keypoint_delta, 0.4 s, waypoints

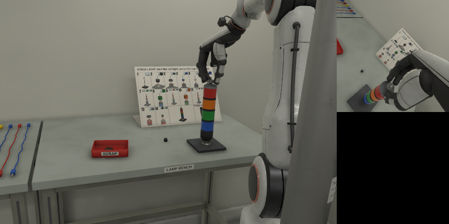R 168 183 1105, 1 100 1, -60 0 80, 30, tips 21 41 177, 34 92 178, 9 92 178, -14 57 94, -30 55 85. Camera 461, 1 28 96, 100 -4 0

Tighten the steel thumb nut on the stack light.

R502501502511500524485499474t500501500i500499500m500499500r500500500l500500500
